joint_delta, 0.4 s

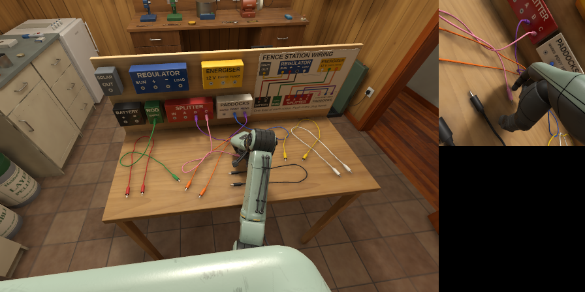R joints -74 24 106 13 -94 -36, 201 590 25, 20 7 -98, -35 94 -1, 47, tips 20 10 147, 20 100 148, 8 53 90, -14 48 80. Torso joints 564. Base. Head 83 48. Camera 39 78 682, 8 66 -74, 99 -12 0

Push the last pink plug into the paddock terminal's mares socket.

R496502500491500507495t500505494i500496493m500500500r500500500 B500500500
